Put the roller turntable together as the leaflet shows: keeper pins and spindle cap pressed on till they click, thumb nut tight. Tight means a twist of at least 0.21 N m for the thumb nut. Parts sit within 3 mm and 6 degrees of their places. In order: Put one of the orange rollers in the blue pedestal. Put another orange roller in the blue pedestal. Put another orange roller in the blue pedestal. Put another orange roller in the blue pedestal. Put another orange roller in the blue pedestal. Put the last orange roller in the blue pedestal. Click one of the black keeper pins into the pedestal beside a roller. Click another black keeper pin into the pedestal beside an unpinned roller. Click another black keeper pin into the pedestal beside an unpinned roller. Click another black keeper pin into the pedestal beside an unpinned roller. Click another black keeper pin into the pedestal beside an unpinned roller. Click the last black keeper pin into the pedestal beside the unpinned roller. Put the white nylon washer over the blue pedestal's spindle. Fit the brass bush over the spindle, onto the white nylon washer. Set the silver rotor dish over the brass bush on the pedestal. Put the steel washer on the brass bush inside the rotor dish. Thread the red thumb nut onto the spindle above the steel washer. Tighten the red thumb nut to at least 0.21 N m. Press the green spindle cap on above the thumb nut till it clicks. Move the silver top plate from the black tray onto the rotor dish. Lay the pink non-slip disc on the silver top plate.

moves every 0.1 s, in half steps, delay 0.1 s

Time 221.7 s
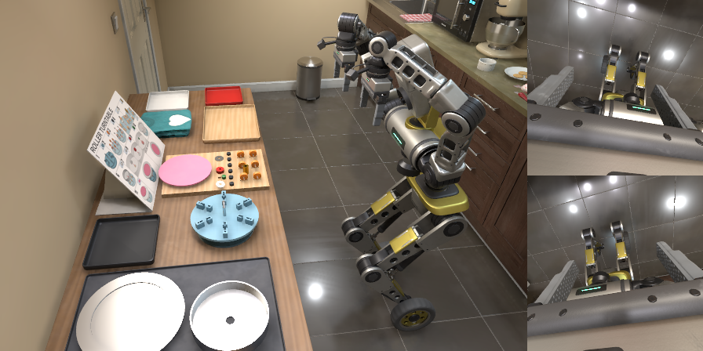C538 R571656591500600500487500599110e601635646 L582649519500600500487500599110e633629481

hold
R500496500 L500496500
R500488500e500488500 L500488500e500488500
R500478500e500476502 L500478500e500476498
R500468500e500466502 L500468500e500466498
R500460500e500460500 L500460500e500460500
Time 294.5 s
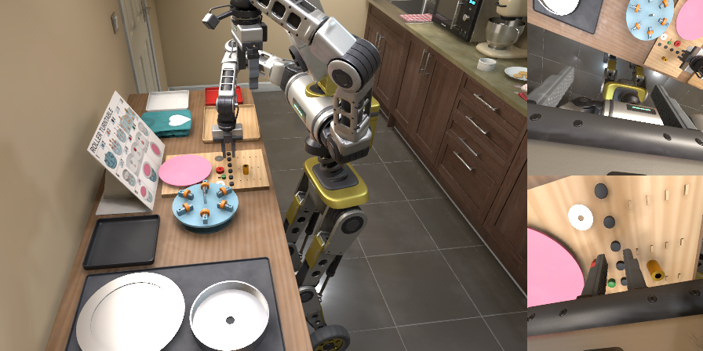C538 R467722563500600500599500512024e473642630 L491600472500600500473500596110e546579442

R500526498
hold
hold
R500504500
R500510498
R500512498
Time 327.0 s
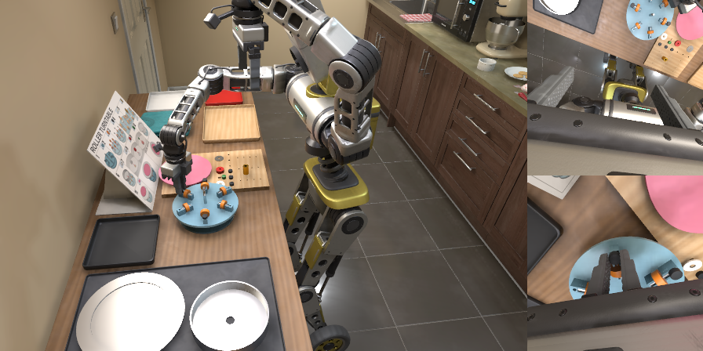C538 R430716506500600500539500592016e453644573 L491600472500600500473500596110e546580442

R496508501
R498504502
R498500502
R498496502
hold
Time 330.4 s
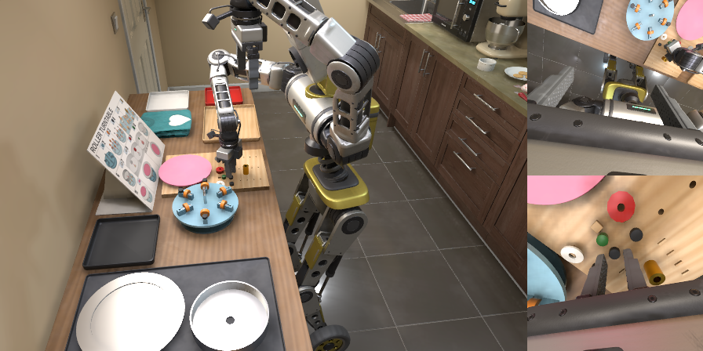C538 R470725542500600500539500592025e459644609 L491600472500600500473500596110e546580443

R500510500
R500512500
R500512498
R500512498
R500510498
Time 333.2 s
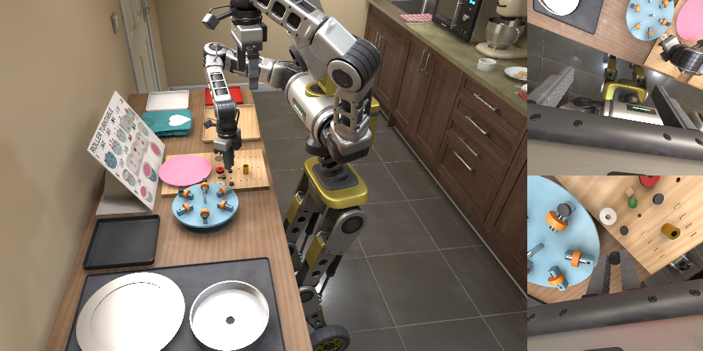C538 R471705522501600500539499592016e455632590 L491600472500600500473500596110e546579442

R505500397
R504502395
R503506397
R504514403
R504524417
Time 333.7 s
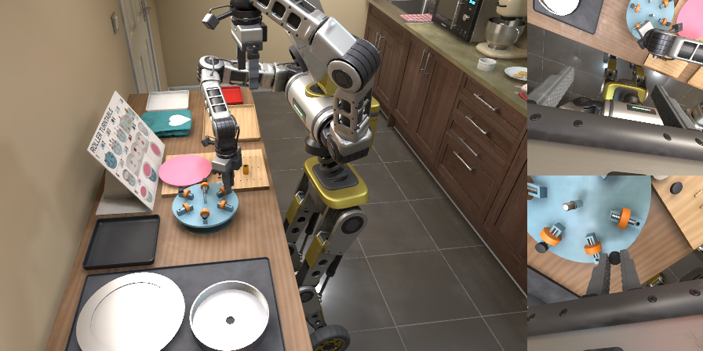C538 R472706497501600501539499592016e455634567 L491600472500600500473500596110e546579442

R500526451
R498524486500500502500
R498514502
hold
hold
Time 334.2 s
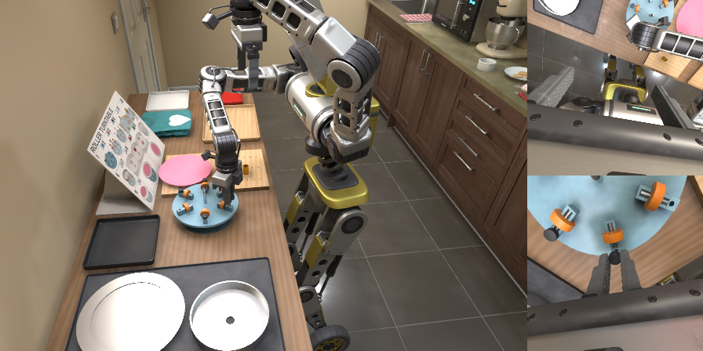C538 R473711488500600500539500592016e457638556 L491600472500600500473500596110e546579442

R500500500
hold
R502500500
R504502501
R504506501
R502508502
R500508502
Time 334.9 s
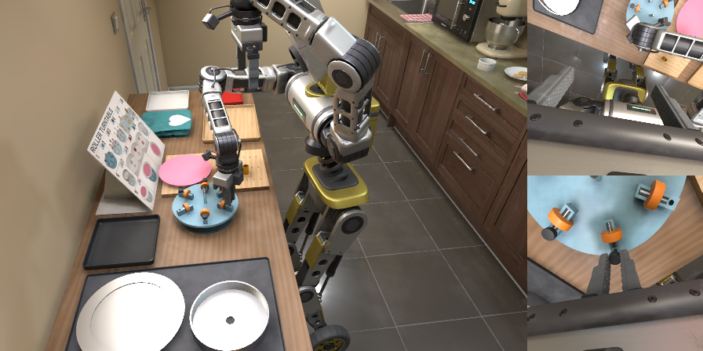C538 R474711488500600500539500592016e457639556 L491600472500600500473500596110e546579442

R500508502
hold
R500502500
hold
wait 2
R500502500
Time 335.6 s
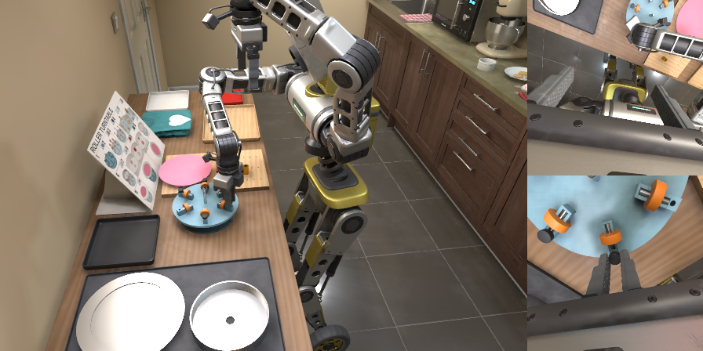C538 R474713488500600500539500592016e457640556 L491600472500600500473500596110e546579442

R500504500
R500508500
R500508500
R500508502
R500508502
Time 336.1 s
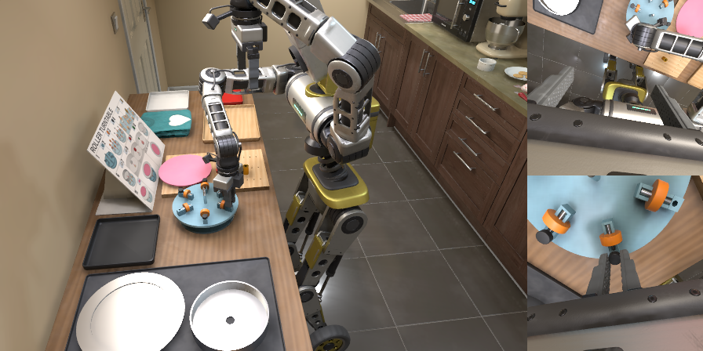C538 R473714488500600500539500592016e457640556 L491600472500600500473500596110e546579442

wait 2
R502506500
R502510500
R502512502
R502512502
R502514502
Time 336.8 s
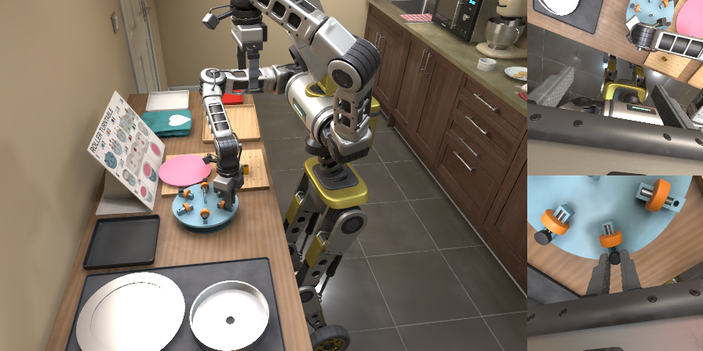C538 R474715488500600500539500592016e457641556 L491600472500600500473500596110e546579442

R502518502
R502518500
R500516500
R500518500
R500520500
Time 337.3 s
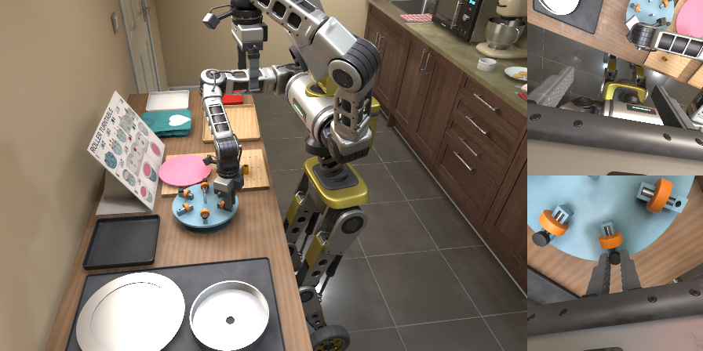C538 R473716488500600500539500592016e457641556 L491600473500600500473500596110e546579442

R500522500
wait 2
R500518502
R500512502
R500508502
R500506500
R500500500
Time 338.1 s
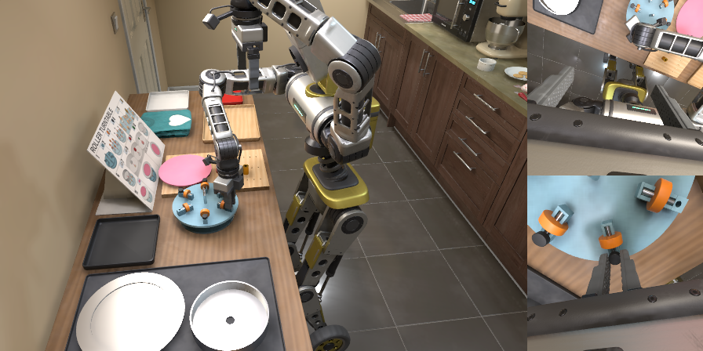C538 R473716488500600500539500592016e457641556 L491600472500600500473500596110e546580442

R500498500
R500496500
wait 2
R500496500500500500515
R500496500500500500509
hold
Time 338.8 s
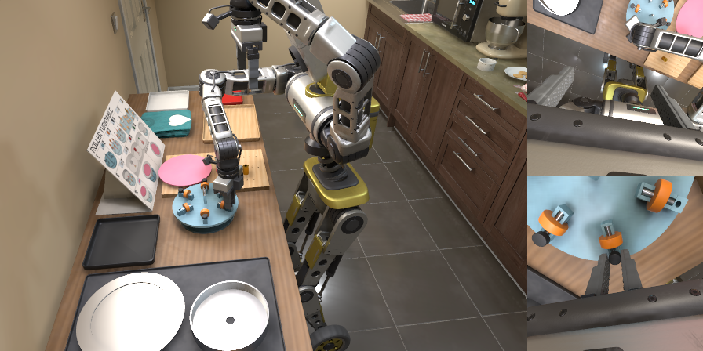C538 R473716488500600500539500592030e457641556 L491600472500600500473500596110e546579442

hold
hold
hold
R502478500e502480502
R502456502500498500500
R499456520500486500500
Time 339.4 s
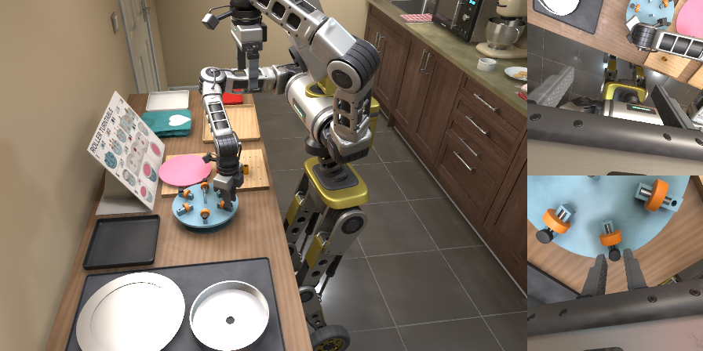C538 R474710488500600500538500592025e457637556 L491600472500600500473500596110e546580442

R495468540500472500500
R495482552500466500500
R498494559500466500500
R500500561500466500500
R498502560500466500500
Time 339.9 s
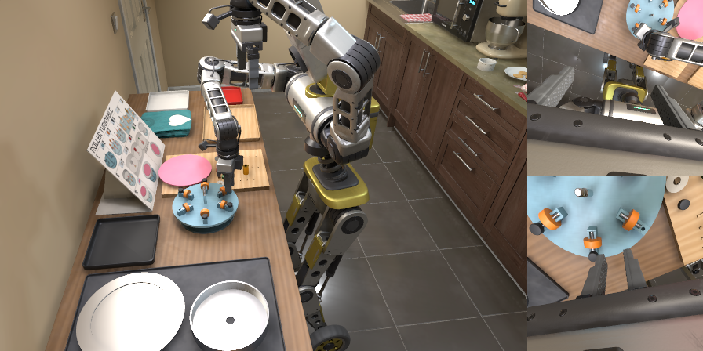C538 R473706501500600500513500599025e455635567 L491600472500600500473500596110e546580442

R498502560502466500500
R497502562502466498500
R497502562500464498500
R497504562500466500500
R497510562502466500500
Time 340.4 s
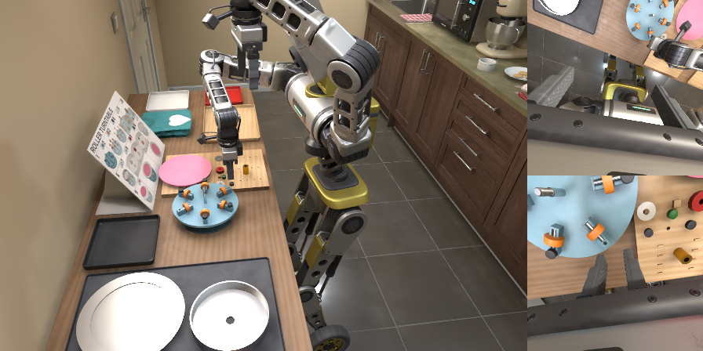C538 R472706517500600499480501598025e454635584 L491600472500600500473500596110e546580442

R498518559502466500500e509502554
R499530551500466500500
R499540542500466500500
R497550530502466500500
R497556516502468500500
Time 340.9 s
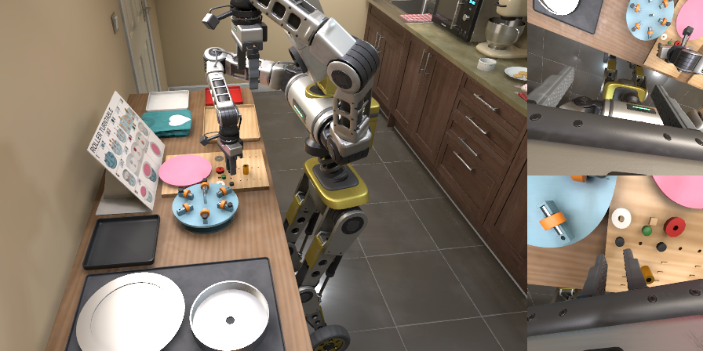C538 R471714531500600500450500587025e456638598 L491600472500600500473500596110e546580442

R499554506500480500500
R500544500
R500524498
R500508500
hold
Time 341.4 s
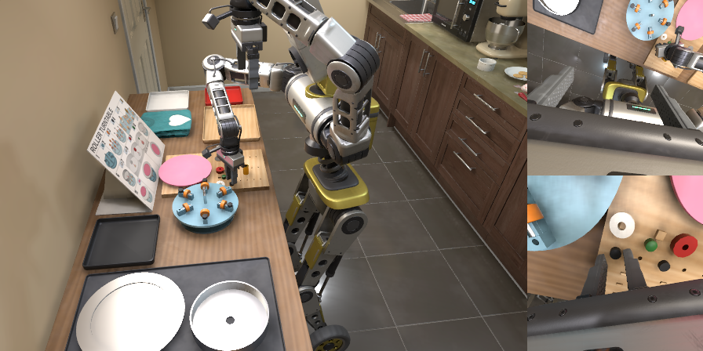C538 R471725532500600500440500580025e455644598 L491600472500600500473500596110e546580442

hold
R500504500
R500510500
R500514500
R500512500
R500512500
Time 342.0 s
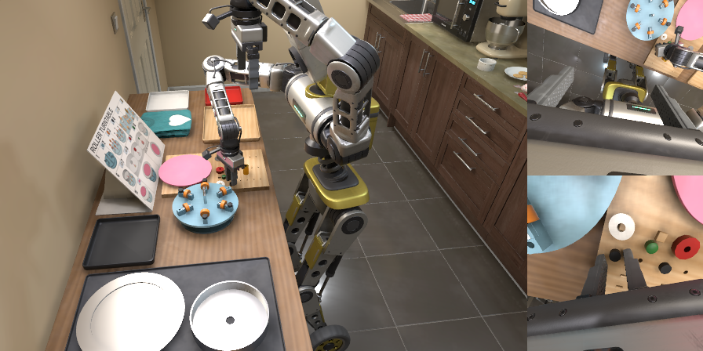C538 R471727532500600500440500580025e455646598 L491600472500600500473500596110e546580442

R500512500
hold
hold
hold
R500500500500500500476
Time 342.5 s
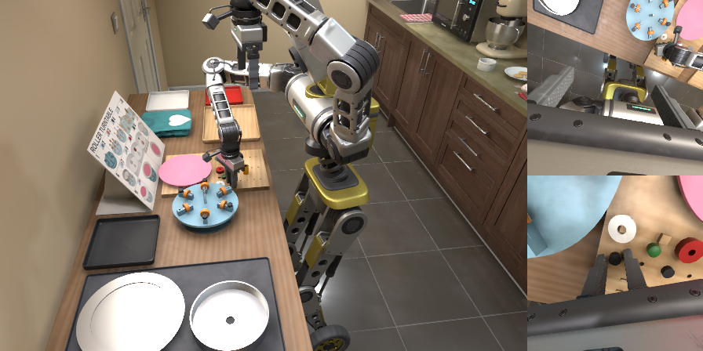C538 R471729532500600500440500580025e455647597 L491600472500600500473500596110e546580442

hold
hold
hold
hold
hold
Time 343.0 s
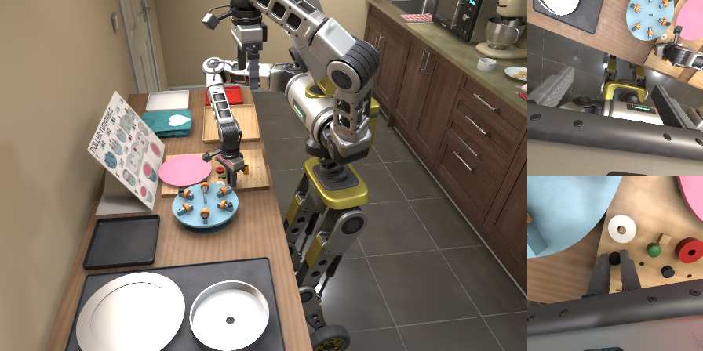C538 R471729532500600500440500580016e455647597 L491600472500600500473500596110e546580442

hold
R500494500
R500488500
R498484500
R498482500
R500474500
